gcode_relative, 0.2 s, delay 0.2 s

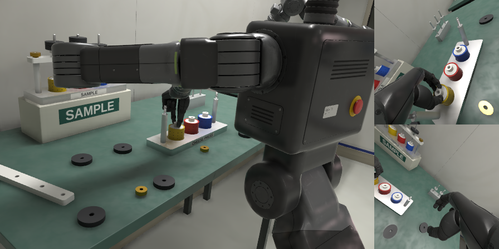R 393 -256 1132, 1 -1 -100, 94 33 0, 48, tips 15 15 125, 24 78 126, 6 79 125, -10 40 66, -22 40 59. L 374 73 931, 2 1 -100, -94 35 -1, 15, tips 14 -32 125, 24 -61 125, 6 -63 125, -10 -43 56, -22 -42 51. Base. Camera -389 634 1272, 74 -58 -35, -59 -80 9

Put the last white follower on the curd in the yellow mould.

T1 G91 G1 X0.0 Y0.0 Z0.0 A0.0 B0.0 C0.0 S48.7
T2 G91 G1 X0.0 Y0.0 Z0.0 A0.0 B0.0 C0.0 S24.5
T2 M100 (thumb) -0.1 1.7 0.0
T2 M100 (index) 0.0 -1.4 0.1
T2 M100 (middle) 0.0 -0.3 0.0
T2 M100 (ring) 0.2 1.3 2.4
T2 M100 (little) -0.4 1.0 1.0
